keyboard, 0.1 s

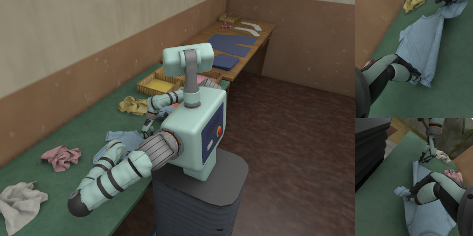R -132 940 1056, 19 98 -10, -71 7 -70, 0, tips 13 29 105, 18 42 105, 3 42 105. L -262 968 880, 14 99 -8, 50 -14 -85, 0, tips 12 -36 105, 19 -44 106, 3 -41 106. Base. Camera 1016, 1 60 80, 100 -2 0

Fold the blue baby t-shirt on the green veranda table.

R> a8 r3 w4 k1 l1 L> a3 r1 w2 l1
